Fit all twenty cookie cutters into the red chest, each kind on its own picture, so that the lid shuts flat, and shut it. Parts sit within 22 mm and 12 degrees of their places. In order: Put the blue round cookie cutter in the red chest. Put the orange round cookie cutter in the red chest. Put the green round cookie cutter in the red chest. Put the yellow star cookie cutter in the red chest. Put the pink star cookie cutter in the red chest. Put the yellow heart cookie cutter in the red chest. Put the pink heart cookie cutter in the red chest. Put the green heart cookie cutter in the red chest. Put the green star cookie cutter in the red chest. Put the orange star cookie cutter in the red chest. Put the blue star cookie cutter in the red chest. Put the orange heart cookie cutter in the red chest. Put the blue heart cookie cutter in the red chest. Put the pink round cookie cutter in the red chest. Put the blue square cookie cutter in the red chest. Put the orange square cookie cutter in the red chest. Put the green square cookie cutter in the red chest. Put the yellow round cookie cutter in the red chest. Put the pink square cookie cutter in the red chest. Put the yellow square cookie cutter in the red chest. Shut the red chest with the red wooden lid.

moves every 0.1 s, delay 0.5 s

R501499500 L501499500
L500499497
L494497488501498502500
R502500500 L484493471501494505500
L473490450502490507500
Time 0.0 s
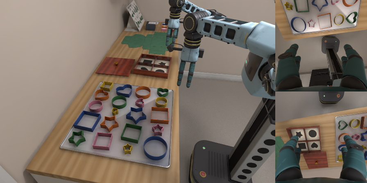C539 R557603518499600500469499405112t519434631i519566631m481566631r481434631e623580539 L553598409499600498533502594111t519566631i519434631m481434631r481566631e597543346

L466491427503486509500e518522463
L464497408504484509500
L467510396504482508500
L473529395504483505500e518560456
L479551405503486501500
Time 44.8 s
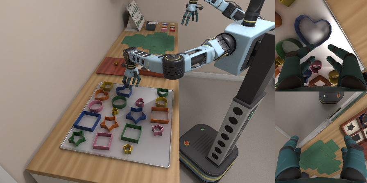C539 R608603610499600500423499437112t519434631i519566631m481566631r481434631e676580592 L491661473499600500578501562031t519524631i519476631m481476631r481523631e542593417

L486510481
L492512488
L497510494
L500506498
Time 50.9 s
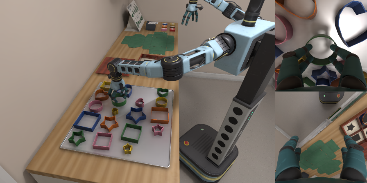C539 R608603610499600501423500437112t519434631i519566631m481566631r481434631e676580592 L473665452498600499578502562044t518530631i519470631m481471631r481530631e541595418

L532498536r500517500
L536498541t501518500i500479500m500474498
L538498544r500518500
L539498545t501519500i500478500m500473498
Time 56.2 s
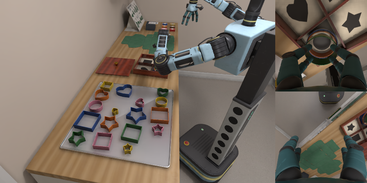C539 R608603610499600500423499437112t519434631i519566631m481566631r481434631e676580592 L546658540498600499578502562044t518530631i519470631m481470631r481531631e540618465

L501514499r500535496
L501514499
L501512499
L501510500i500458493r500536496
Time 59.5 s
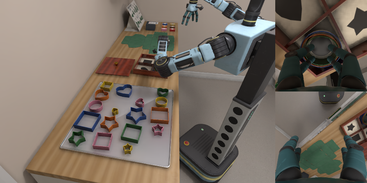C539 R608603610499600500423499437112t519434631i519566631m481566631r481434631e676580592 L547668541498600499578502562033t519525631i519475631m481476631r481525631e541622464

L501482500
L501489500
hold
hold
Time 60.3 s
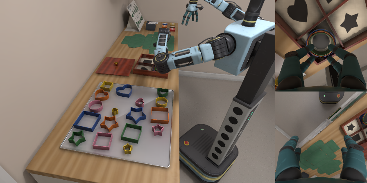C539 R608603610499600500423499437112t519434631i519566631m481566631r481434631e676580592 L547656541498600499578502562033t519525631i519475631m481475631r481525631e538616466

Lt500510502i500490502m500491502r500510502
Lt500521503i500476503m500476503r500519502
Lt500530501i500470501m500470501r500533501
Lt500528499i500472499m500471499r500532499
Lt500518498i500481498
Lt500511498i500487498m500487498r500512498
Lm500493498r500505498
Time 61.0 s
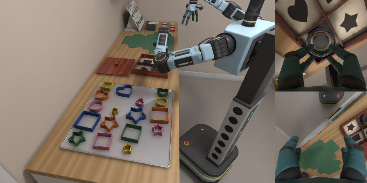C539 R608603610499600500423499437112t519434631i519566631m481566631r481434631e676580592 L547655541498600499578502562038t519528631i519473632m481473631r481527632e538616466

Li500496499
hold
L500499498
L498499495500499500500t500495500i500505500m500505500r500495500
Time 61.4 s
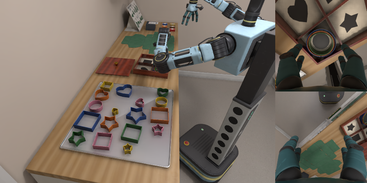C539 R608603610499600500423499437112t519434631i519566631m481566631r481434631e676580592 L547655541498600499578502562103t519561632i519441633m481441633r481561633e538616466

L495499489500498500500
L491499481500497500500t500492500i500506500m500506500
L486498471500495500500t500496501i500506501m500507502r500493502
L481498462500494500500t500494500i500506500m500507500r500493500
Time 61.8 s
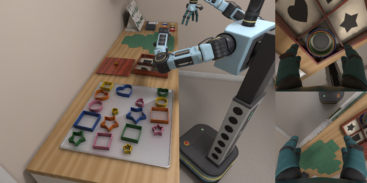C539 R608603610499600500423499437112t519434631i519566631m481566631r481434631e676580592 L547655541498600499578502562111t519566631i519434632m481434631r481566631e538616466

L477499453500493500500i500502500m500502500r500497500
L475499448500492500500t500497500i500504501m500504501r500496501
L475500445499491500500t500495499i500505499m500505499r500495499
L475500444499491500500t500490499i500509499m500509499r500491499
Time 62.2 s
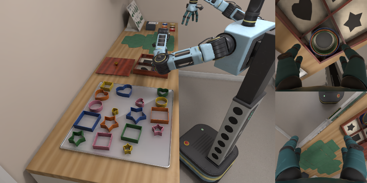C539 R608603610499600500423499437112t519434631i519566631m481566631r481434631e676580592 L544655537498600499577502564102t519559631i519440632m481440631r481561631e538616463

L476499445499491500500t500490500i500508499m500508499r500492499
L478499445499492500500t500488500i500509499m500510499r500490499
L479499446499492500500t500488500i500510500m500511500r500489500
L478499446500491500500t500488500i500511500m500512500r500488500
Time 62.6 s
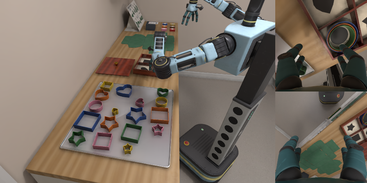C539 R608603610499600500423499437112t519434631i519566631m481566631r481434631e676580592 L536655521498600500571501571093t519554632i519445632m481445632r481555632e536612447

L478500445500491500500t500489500i500512500m500512500r500488500
L478500444500491500500t500495500i500511500m500511500r500489500
L480499444499491500500t500496500i500505500m500505500r500495500
L481498444499491500500i500505500m500504500r500495500
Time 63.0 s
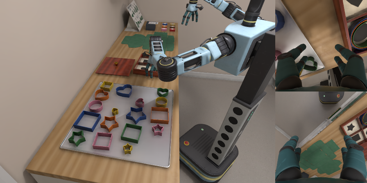C539 R608603610499600500423499437112t519434631i519566631m481566631r481434631e676580592 L528655502498600499563502578069t519541631i519455631m481456631r481544631e538603428

L481498444499491500500t500496499i500505499m500504499r500496499e525467479
L481499443500491500500t500499500i500503500m500502500r500498500
L481499443500491500500i500502500m500501500r500499500
L481500442500491500500
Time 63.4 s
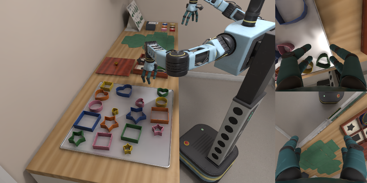C539 R608603610499600500423499437112t519434631i519566631m481566631r481434631e676580592 L520656483498600500555501584045t519529631i519468631m481469631r481531631e544587413

L481500442499491500500
L482500441499492500500
L483499441499492500500
L484498441499491501500
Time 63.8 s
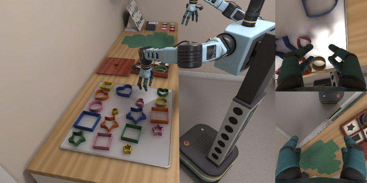C539 R608603610499600500423499437112t519434631i519566631m481566631r481434631e676580592 L513655463499600499545501589038t519527631i519472631m481473631r481527631e553574405

L485497442499491501500
L486498442499491501500
L486499441499491500500
L486500441499491500500
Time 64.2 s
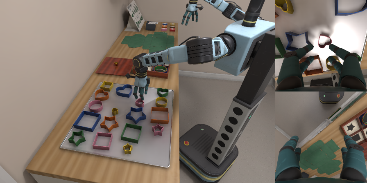C539 R608603610499600500423499437112t519434631i519566631m481566631r481434631e676580592 L506656443499600499536501593038t519527631i519473631m481472631r481527631e560567401

L488499441499492500500e502509495
L489499442499492501500
L489499442499491501500
L488500441499491501500
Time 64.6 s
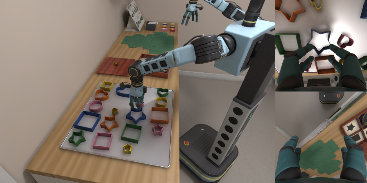C539 R608603610499600500423499437112t519434631i519566631m481566631r481434631e676580592 L501655423499600499526501597038t519527631i519473631m481472631r481527631e564565399

L488499441499491500500
L489501442499492500500
L491505446499492500500
L494511453499493501500
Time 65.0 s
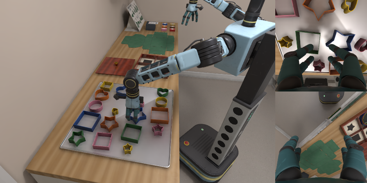C539 R608603610499600500423499437112t519434631i519566631m481566631r481434631e675580592 L496655403500600499516501599038t519527631i519473631m481472631r481527631e565567397

L496517463499494501500
L498520473
L499521484
L500518492
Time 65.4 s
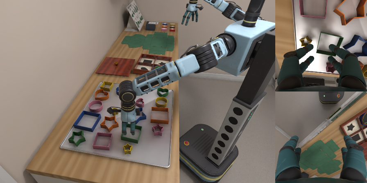C539 R608603610499600500423499437112t519434631i519566631m481566631r481434631e675580592 L491656382500600499505501600038t519527631i519473631m481472631r481527631e562573398

L501512497
L501506500
L502502500499499500500
hold
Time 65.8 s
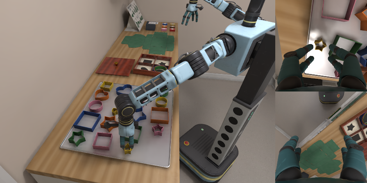C539 R608603610499600501423499437112t519434631i519566631m481566631r481434631e676580592 L490662370500600499499501600038t519527631i519473631m481472631r481527631e556581400

L501499500
hold
hold
hold
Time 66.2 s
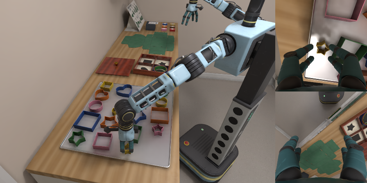C539 R608603610499600500423499437112t519434631i519566631m481566631r481434631e676580592 L490666369500600498499502600038t519527631i519473631m481472631r481527631e554585401

hold
hold
L503499501
hold
hold
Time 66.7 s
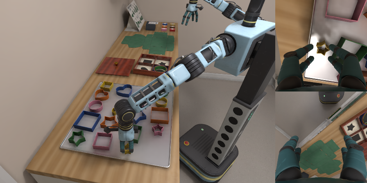C539 R608603610499600500423499437112t519434631i519566631m481566631r481434631e676580592 L489666369500600498498502600038t519527631i519473631m481472631r481527631e554585402

hold
hold
L501499500
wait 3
L501500500
L501503499
L501506499
L502509499
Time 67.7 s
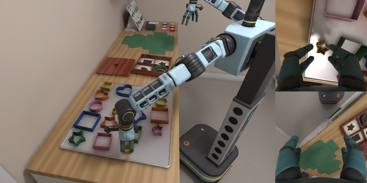C539 R608603610499600500423499437112t519434631i519566631m481566631r481434631e676580592 L490666369500600498498502600038t519527631i519473631m481472631r481527631e554585401

L502511500
L502512500
L501509500
L501506500
L502503500
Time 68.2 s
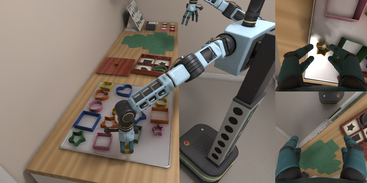C539 R608603610499600500423499437112t519434631i519566631m481566631r481434631e676580592 L490668369500600498498502600038t519527631i519473631m481472631r481527631e554585402

L502501500
hold
Lt500495500i500505500m500505500r500495500
hold
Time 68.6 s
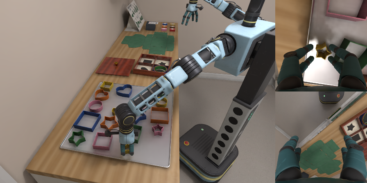C539 R608603610499600500423499437112t519434631i519566631m481566631r481434631e676580592 L490672369500600498498502600038t519527631i519473631m481472631r481527631e552588403

Lt500495500i500505500m500505500r500495500
Lt500495500i500505500m500505500r500495500
Li500504500m500505500r500495500
Lt500496499i500506499m500506499r500494499
Lt500493498i500511497m500510497r500490497
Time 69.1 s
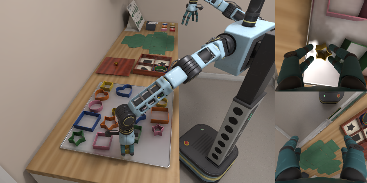C539 R608603610499600500423499437112t519434631i519566631m481566631r481434631e676580592 L490673369500600498498502600036t519526631i519474631m481473631r481526631e552588403

Li500511496m500509497
Lt500495498i500509496m500507497r500493497
Lt500496498i500507497m500505498r500494498
Li500506498m500504499r500495498
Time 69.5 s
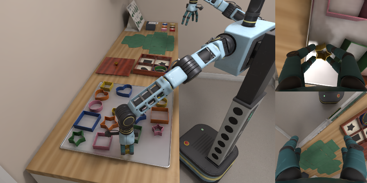C539 R608603610499600500423499437112t519434631i519566631m481566631r481434631e676580592 L490673369500600498498502600025t519520631i519479631m481479631r481520631e552588403

Li500508498m500506499r500493498
Lt500494498i500510497m500508497r500491497
Li500511497m500509497
Lr500491497
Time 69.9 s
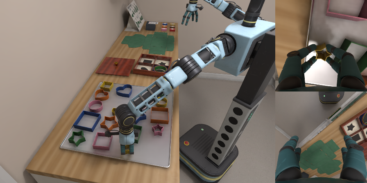C539 R608603610499600500423499437112t519434631i519566631m481566631r481434631e676580592 L490673369500600498498502600022t519519631i519481631m481481630r481519631e552588403

L502498500
L502496500
L502491500
L502484500
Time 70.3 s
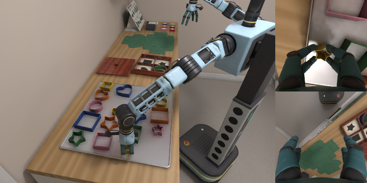C539 R608603610499600500423499437112t519434631i519566631m481566631r481434631e676580592 L490673369500600498498502600022t519519630i519480631m481482630r481519630e552588403

L502477501
L501471501
L502470502
L502473505t500493498i500512496m500510497r500489496
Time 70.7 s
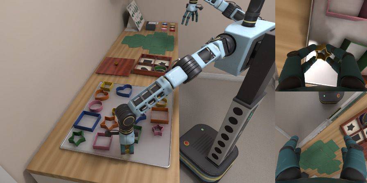C539 R608603610499600500423500437112t519434631i519566631m481566631r481434631e676580592 L490672369500600498498502600021t519519630i519481631m481482630r481519630e552588403

L503480512t500492498i500514495m500511496r500488496
L504487521t500491497i500516494m500512495r500486495
L506493532t500493498i500513496m500509497r500489497
L508497542t500495498i500511496m500506498r500492497e514483493
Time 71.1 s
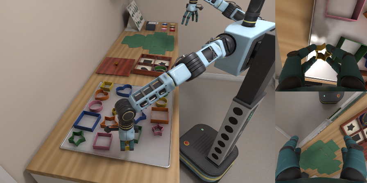C539 R608603610499600501423500437112t519434631i519566631m481566631r481434631e676580592 L490664369500600498498502600021t519519630i519481631m481482630r481519630e555584401

L510498551t500494498r500491497
L511498557t500493498i500513496m500507498r500490497
L512498559i500514495m500508497r500489496
L512499560t500492498i500515495m500509497r500488496
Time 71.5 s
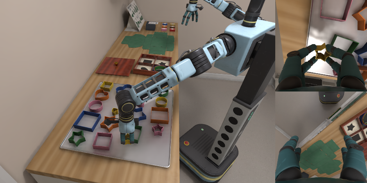C539 R608603610499600501423500437112t519434631i519566631m481566631r481434631e675580592 L490658374500600497498503600021t519518630i519481631m481484629r481518630e558578399

L512499560
L513500560
L513500560
L514501559t500494498i500513496m500507498r500491497
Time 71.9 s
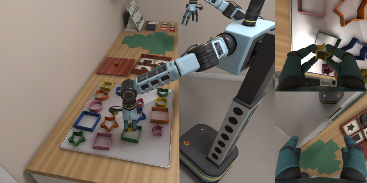C539 R608603610499600501423500437112t519434631i519566631m481566631r481434631e676580592 L493658391499600497498503600021t519518630i519481631m481484630r481517630e563571397

L514500559t500495498i500512496m500506498
L515499559r500492497
L516499559i500511496m500506498
L518500559i500512496
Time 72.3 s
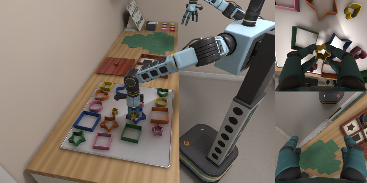C539 R608603610499600501423500437112t519434631i519566631m481566631r481434631e676580592 L497658412499600497498503600020t519518630i519481631m481484630r481517630e564567398

L519501559t500493498i500513495m500507498r500490497
L518501560e483518508
L518501559
L517499558
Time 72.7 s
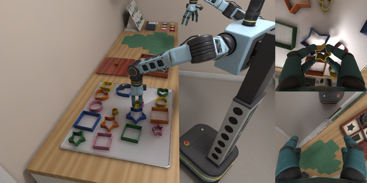C539 R608603610499600501423500437112t519434631i519566631m481566631r481434631e676580592 L501658432499600497498503600021t519518630i519481631m481483630r481517630e561565401

L518498556
L520498557
L522499557
L522499558
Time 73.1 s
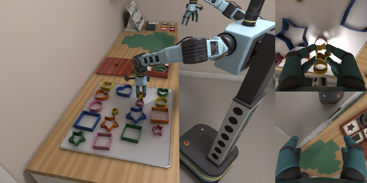C539 R608603610499600501423500437112t519434631i519566631m481566631r481434631e676580592 L507658453500600497498503600020t519518630i519481630m481483630r481517630e556568404

L521499557
L521499557
L522500556501499500500t499495498i500512496r500491497
L523500555t499496499i500510497m500504499r500493498
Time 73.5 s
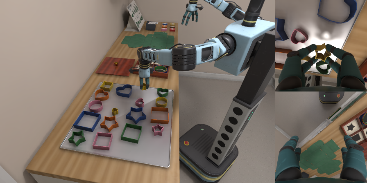C539 R608603610499600501423500437112t519434631i519566631m481566631r481434631e676580592 L513658473500600497498503600020t519518630i519481630m481483630r481517630e549578408

L525499555t500497499i500508497m500502499r500495498e489538549
L525498556m500503499
L525498556
L524498556t500495499i500510497m500505499r500493498
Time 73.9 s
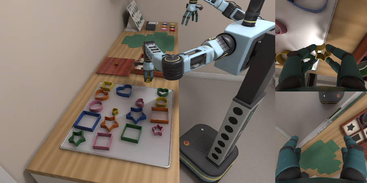C539 R608603610499600501423500437112t519434631i519566631m481566631r481434631e676580592 L520658492500600497498503600020t519518630i519481630m481483630r481517630e541594418

L524499555i500511497
L525499555t500494498i500513496m500507498r500491497
L526498555t500493497i500514495m500508497r500490496
L528498555t500493498
